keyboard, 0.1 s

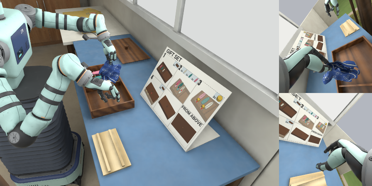R -99 474 558, 28 96 3, 92 -26 -28, 26, tips 12 13 105, 13 66 105, 5 37 62. L -138 480 855, 0 100 0, -73 0 68, 0, tips 11 -27 106, 15 -39 104, 6 -38 53. Base. Camera 677, 1 62 79, 100 -2 0

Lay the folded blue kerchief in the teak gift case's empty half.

R> x1 L> d3 f3 s11 q3
